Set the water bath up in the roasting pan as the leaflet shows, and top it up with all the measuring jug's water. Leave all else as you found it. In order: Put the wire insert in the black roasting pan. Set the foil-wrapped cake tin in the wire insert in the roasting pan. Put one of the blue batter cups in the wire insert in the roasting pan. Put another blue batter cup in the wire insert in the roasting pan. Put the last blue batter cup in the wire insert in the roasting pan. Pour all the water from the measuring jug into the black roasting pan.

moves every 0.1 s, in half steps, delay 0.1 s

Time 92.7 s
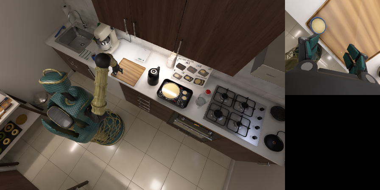C566 R406854486500599517600499505084e415699411

R438506540501496503500
R463504521
R486502510502498501500
R497500503
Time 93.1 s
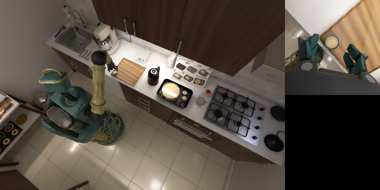C566 R395855494499599517600500507084e410702415

hold
hold
R501510498500500500503
R501524498500500500492
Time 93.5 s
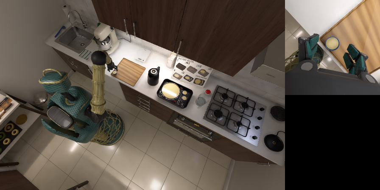C566 R395855494499598518600500508084e410702416

R502542501
R501552503500500500492
R501554504
R501546504
